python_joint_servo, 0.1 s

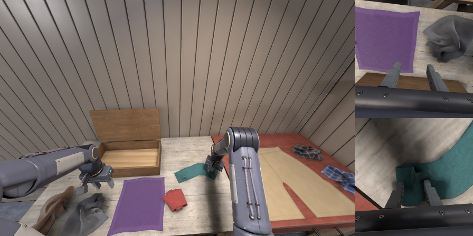R joints -4 56 -26 88 2 35 23, 517 -286 22, 0 0 -100, 57 82 0, 39. L joints -34 13 -51 115 -11 52 -9, 368 309 221, 0 -1 -100, 0 100 -1, 51. Torso joints 563. Base. Camera 62 -7 796, 83 -6 -56, -8 -100 0
right.servo_j([-0.075, 0.969, -0.451, 1.540, 0.036, 0.613, 0.403])
right.gripper.move(0.039)
left.servo_j([-0.598, 0.225, -0.889, 2.009, -0.199, 0.899, -0.157])
left.gripper.move(0.051)
torso.move(0.563)
base.move(0.000, 0.000, 0.000)

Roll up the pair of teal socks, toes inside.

right.servo_j([-0.072, 0.973, -0.451, 1.538, 0.036, 0.610, 0.403])
